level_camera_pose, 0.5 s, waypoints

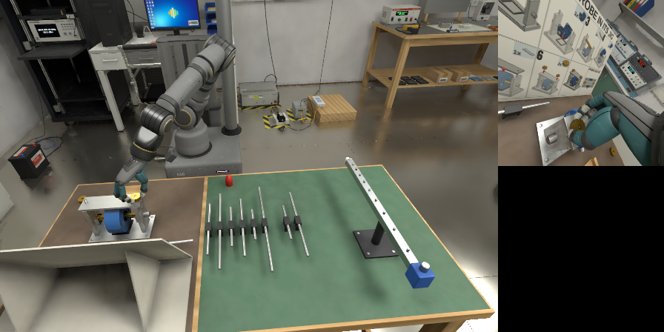R -313 505 549, 0 100 0, -80 0 -60, 19, tips 13 24 103, 18 53 104, 4 58 105. Base. Camera 637, -1 60 80, 100 2 0
R422626387500600500420500440019t500500500i500500500m500500500 B500500500

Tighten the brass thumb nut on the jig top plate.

R421626388500600500417500444026t498496500i500504500m500504501
